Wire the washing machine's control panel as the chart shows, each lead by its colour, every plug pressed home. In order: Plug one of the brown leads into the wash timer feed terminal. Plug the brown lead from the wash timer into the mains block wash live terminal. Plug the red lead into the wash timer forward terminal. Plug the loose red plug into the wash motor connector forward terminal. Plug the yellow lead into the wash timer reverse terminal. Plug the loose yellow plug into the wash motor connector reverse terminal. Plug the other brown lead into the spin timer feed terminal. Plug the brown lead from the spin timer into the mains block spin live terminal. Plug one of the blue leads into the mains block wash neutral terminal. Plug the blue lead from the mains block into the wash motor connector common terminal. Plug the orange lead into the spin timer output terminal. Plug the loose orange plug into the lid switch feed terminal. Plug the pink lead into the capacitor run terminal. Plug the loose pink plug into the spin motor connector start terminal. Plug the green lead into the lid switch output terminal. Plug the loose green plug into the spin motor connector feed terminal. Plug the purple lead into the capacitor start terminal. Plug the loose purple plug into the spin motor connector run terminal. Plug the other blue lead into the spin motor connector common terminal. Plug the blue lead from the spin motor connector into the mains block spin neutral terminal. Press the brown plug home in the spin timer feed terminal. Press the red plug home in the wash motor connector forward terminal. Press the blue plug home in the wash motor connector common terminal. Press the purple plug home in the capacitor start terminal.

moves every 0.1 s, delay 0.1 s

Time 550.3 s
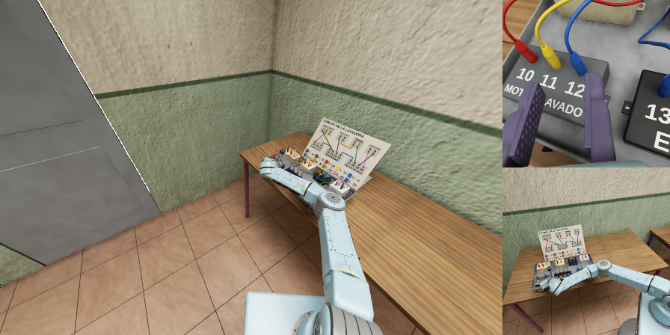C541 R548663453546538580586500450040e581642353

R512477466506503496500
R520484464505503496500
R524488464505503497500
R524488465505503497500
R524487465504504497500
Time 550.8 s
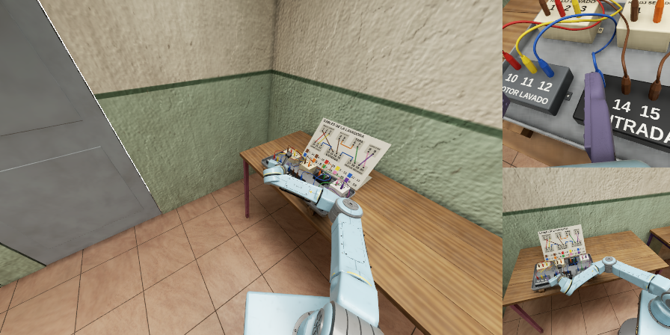C541 R555652435552526582585500447066e596645347

R524488464503504497500
R525491465503504497500e526506482
R526495467503504498500e527503481
R528497467503503498500
R529499466503503498500
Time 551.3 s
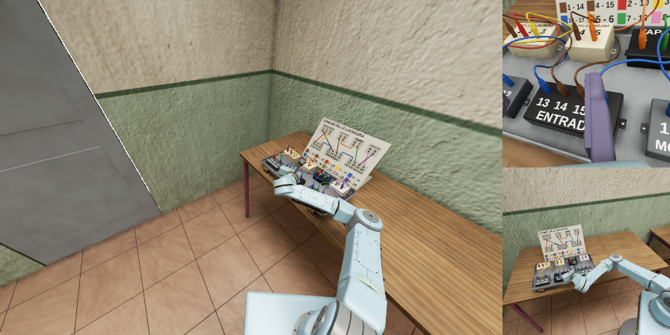C541 R568646415557518580581500442066e611648337

R531499467503504497500
R530500469502504497500
R524500474502503498500
R517500481
R509500490
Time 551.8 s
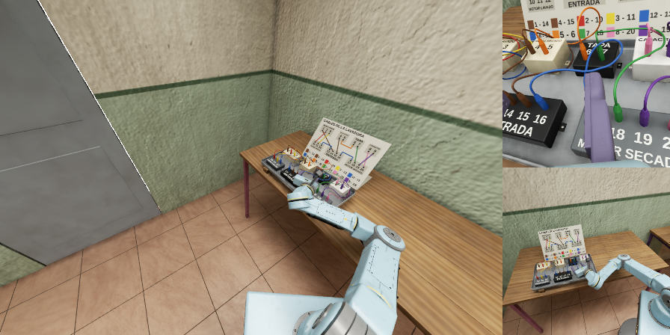C541 R583645398562511578578500438066e623655323

hold
hold
hold
hold
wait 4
Re501497500
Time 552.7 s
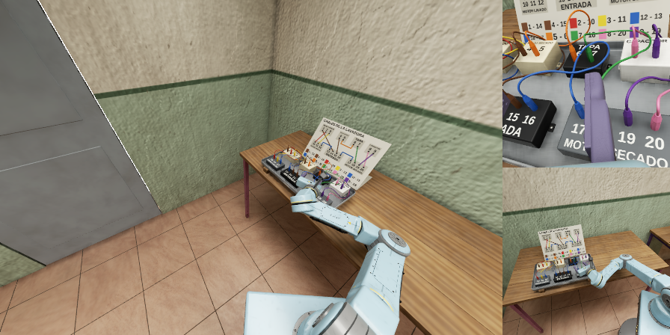C541 R586645396562511577578500437066e625656320

Re503488501
Re505478503
Re506473504
Re504472505
Re503471505
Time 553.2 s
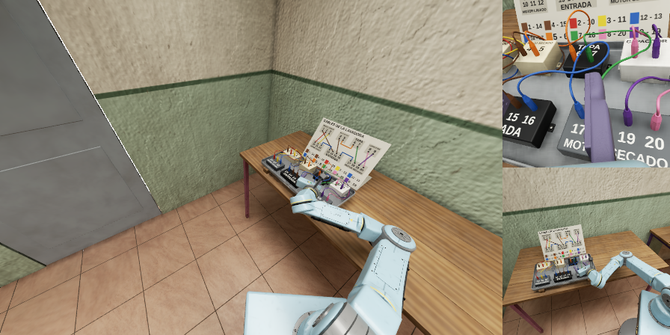C541 R586646396562511577578500437066e627648321

Re502469505
Re500469505
Re500478503
hold
hold
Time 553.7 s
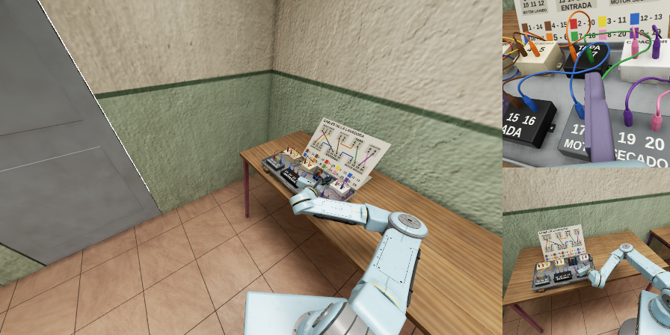C541 R586646396562511577578500437066e628633324

hold
hold
R506499499498499502460
R512499499495498504460
R519498499491497506460
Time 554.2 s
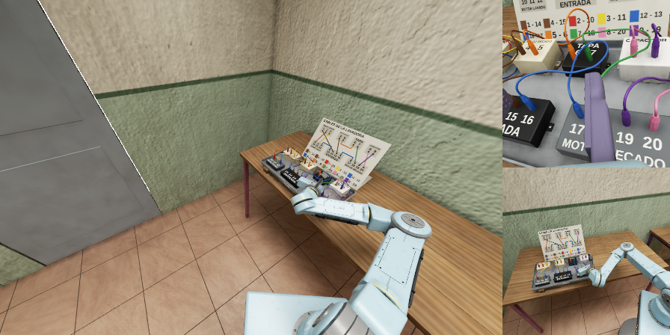C541 R588646396561514578578500438059e629632323

R522498500489495508463
R525498498488494509500
R526498498487494509500
R525499498487494509500
R524501498488495508500
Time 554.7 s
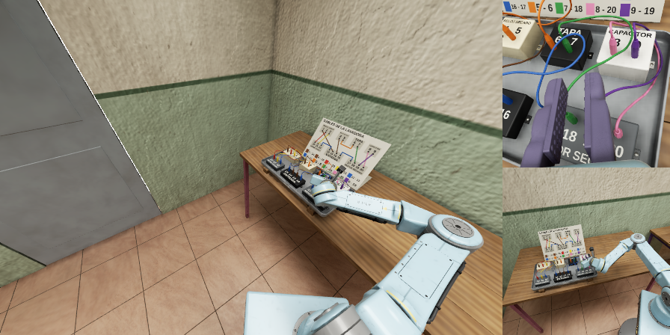C541 R600645395551539577584499445016e638616309

R523506498488494508500
R523510499487494508500
R524512499487494507500e508500480
R523513499487494507500e507502483
R523513499487494507500e506501486
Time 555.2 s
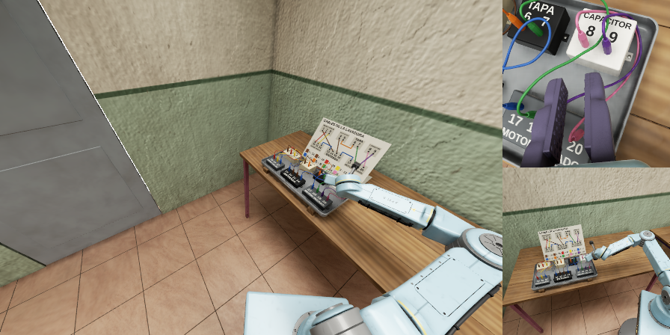C541 R613649394536563569589499455016e645610296

R521512500488495507500e504501491
R515513503492497504500e502506497
R507513507
R502511507
R502507505500500500500
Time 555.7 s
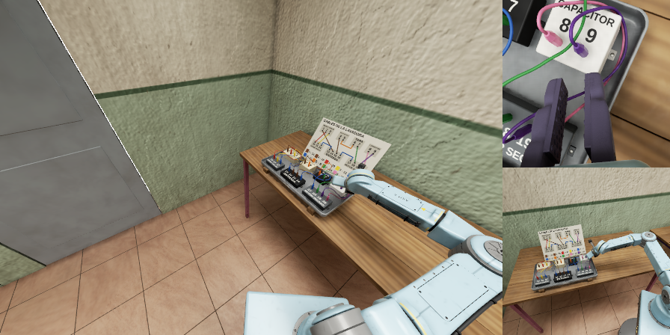C541 R621656396526574561592500461016e646613293

R501504502
hold
hold
hold
R501500500500496500500
R502500501500492500500
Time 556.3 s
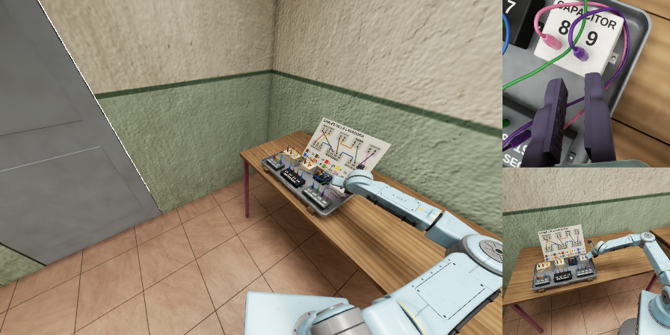C541 R621657397526574561592500461016e646615294

R504500501500487500500e505512489
R503500501500484500500e505515488
R504501501500482500500
R504500502500482500500
R504500502500482500500
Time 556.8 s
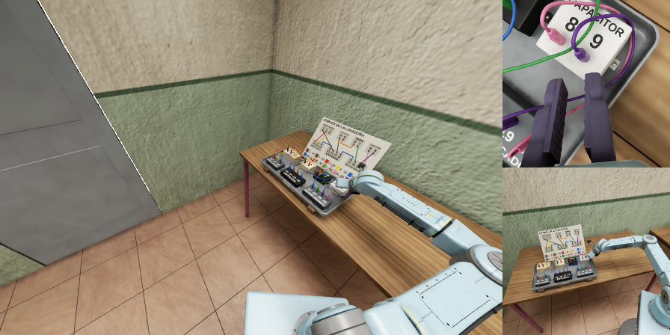C541 R623657398511575566599500484016e648619288

R503501501500482500500e503514493
R504501500500482501500
R504502500500482501500
R503503502501483500500
R502503503501486500500
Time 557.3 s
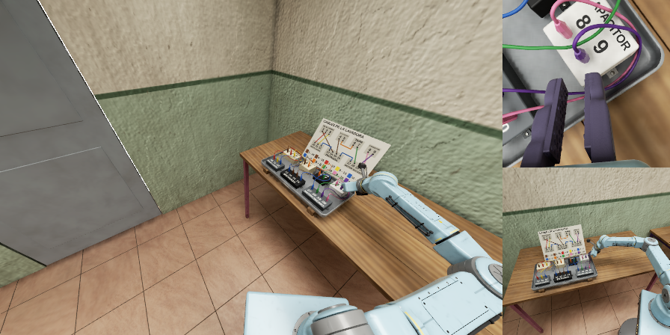C541 R625659398488575565598501518016e649627285

R500507506500492500500
R498510509e497511509
R497511510e496510511
R497510509e497507508
R498508507e497505508
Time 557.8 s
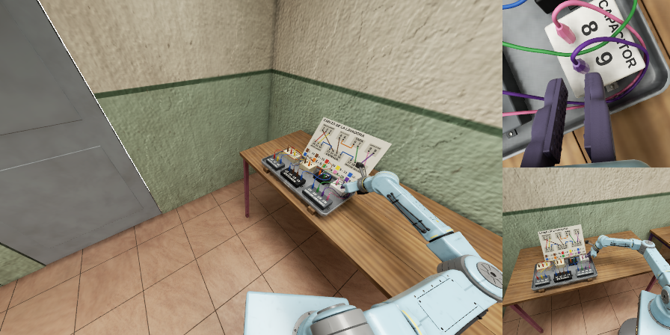C541 R625662401479574563595501531016e648632289

R499508505
R499504504
R499504502
hold
hold
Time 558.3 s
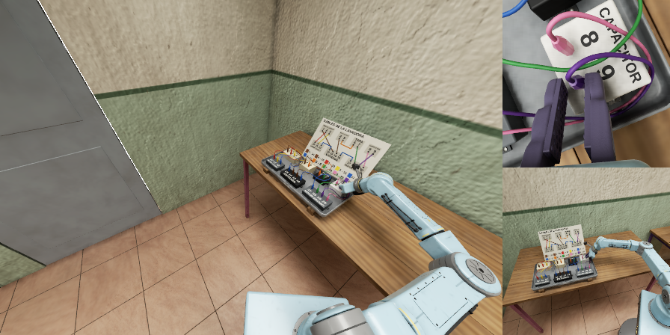C541 R624666404479574564595501531016e647635291

R500500501
hold
hold
hold
R499500501500500500484
hold
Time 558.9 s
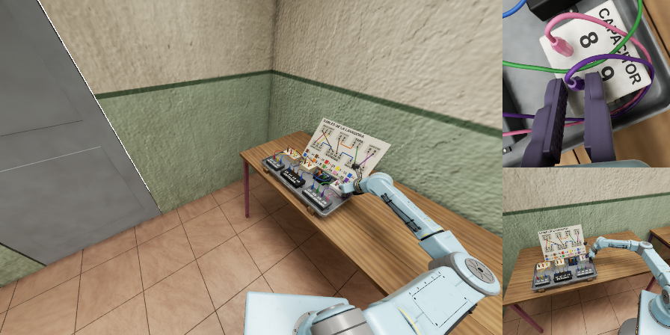C541 R624666405479574564595501531016e647635292

hold
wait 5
R500501501
R500503501
R500505501
R500507500
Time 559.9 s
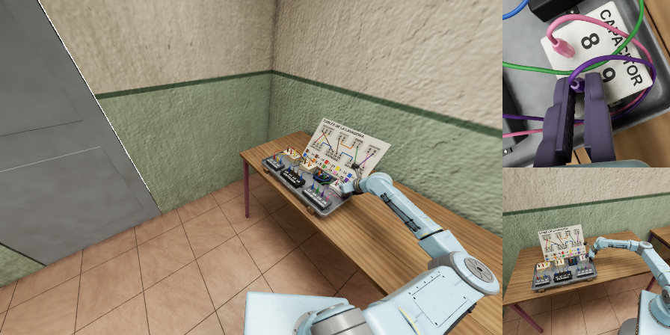C541 R623666405479574564595501531009e647635292

R500508501
R500510501
hold
R499510501498500499500
hold
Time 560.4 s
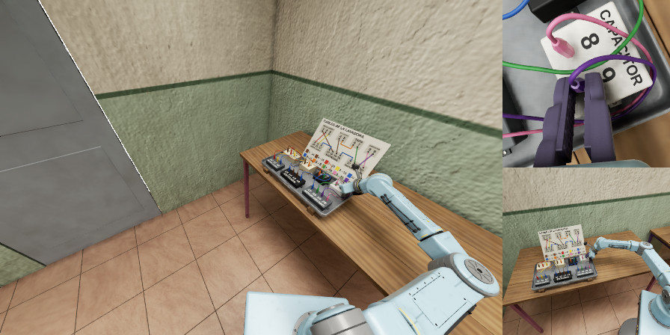C541 R624666405479573565595501531009e647635292

hold
R499507501
R499504501
R499502501
R499499501
hold
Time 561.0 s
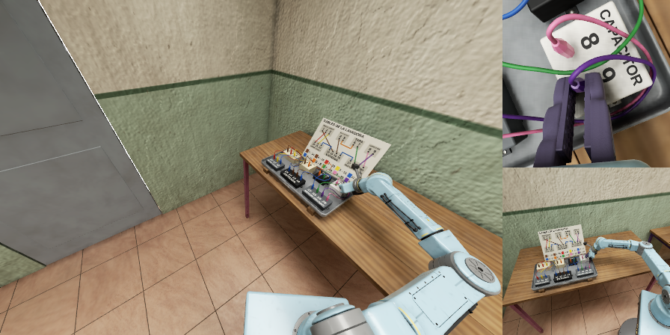C541 R623666405479574564595500531009e647634292

hold
R499499501501500500514
R499500501501500500507
hold
R501500500e500504500
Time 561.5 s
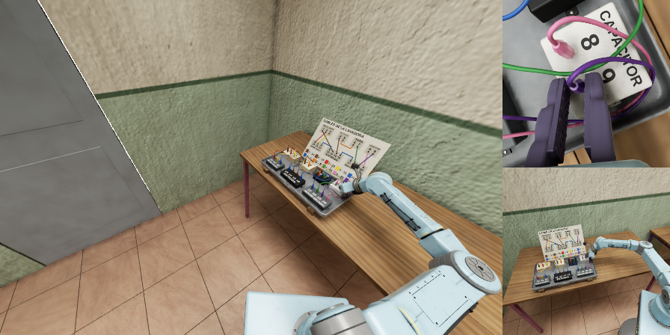C541 R623666405480574564595500531016e647634292

R502498497e501502498
R503494494e502497495
R504487489e504492490
R504484486500500500514e505491487
R504486488502500501500
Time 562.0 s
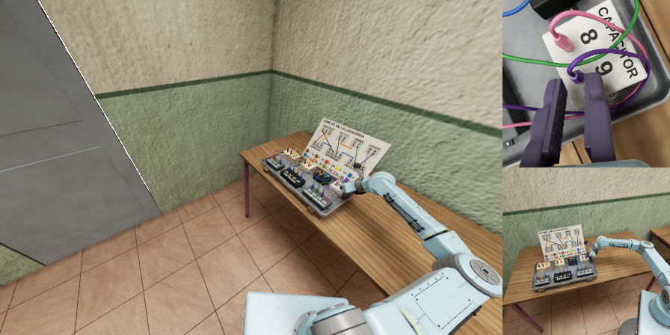C541 R624663403480574564595500531016e648632290

R504489490506500502500
R505490488510501504500
R506487485513501504540
R507485484514501504540
R507487483514501504535
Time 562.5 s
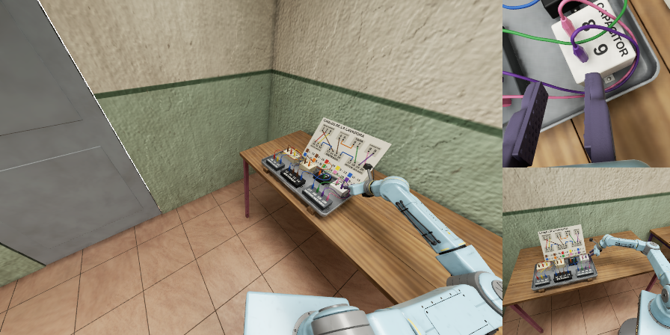C541 R627655396477564574596500530037e650636278

R508489482514501504500
R508490481514500504500e499520469
R508492481514500504500e499514468
R507493481514500504500e498515469
R507493481514501504500e496518471
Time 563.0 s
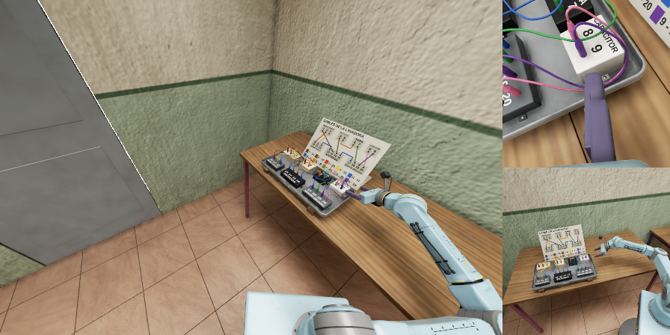C541 R631649386474541588596500528072e651647262

R507491482514501504500e495517474
R505493485511500503500e495515480
R504495489508500503500e495512487
Re497506494
hold
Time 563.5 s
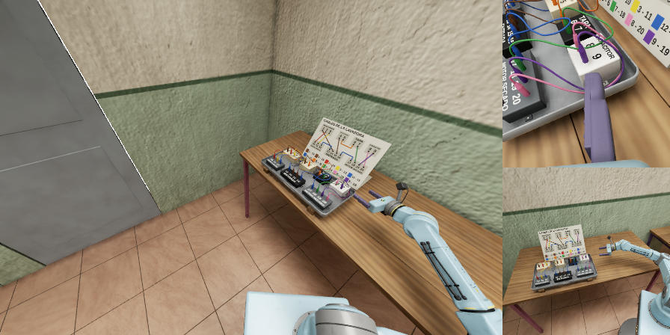C541 R634645377473519594596500527072e648655249

hold
R500500500
hold
hold
hold
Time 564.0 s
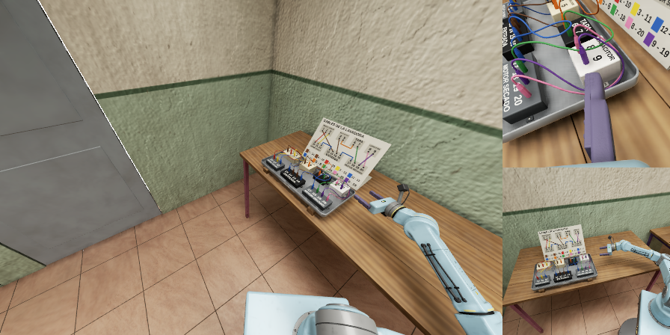C541 R635645376473518595596500527072e648656249

hold
hold
hold
hold
hold
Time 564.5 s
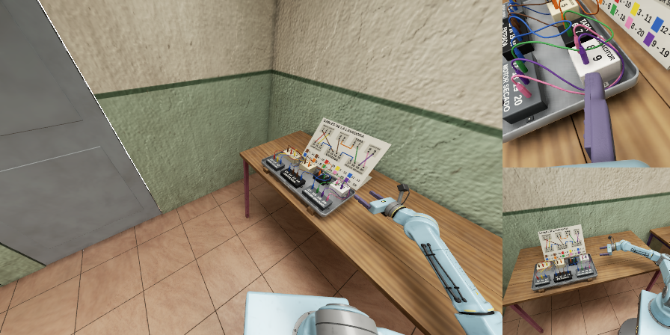C541 R635645376473518595596500527072e648656249

done
